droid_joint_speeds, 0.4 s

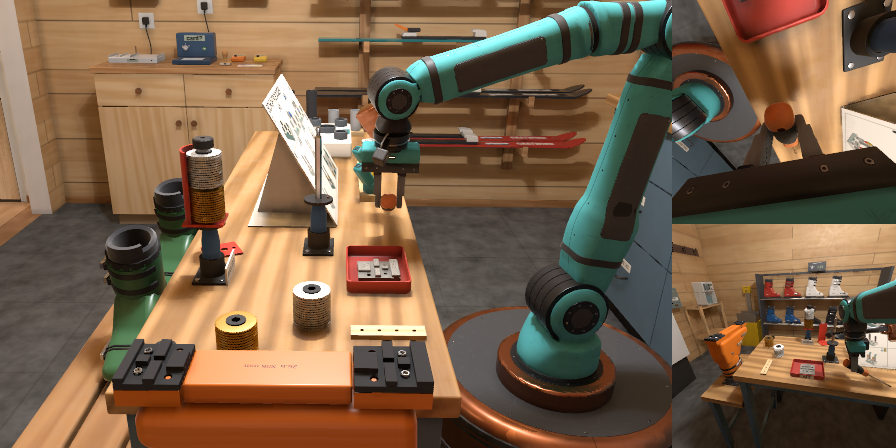R joints 62 -17 124 -8 74 104, 222 -368 879, -14 -4 -99, 29 -96 0, 32. Camera 1338 -54 1292, -87 -33 -37, -36 93 1

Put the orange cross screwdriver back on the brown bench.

[0.05, 0.06, 0.15, 0.24, -0.24, -0.12, 0.76]
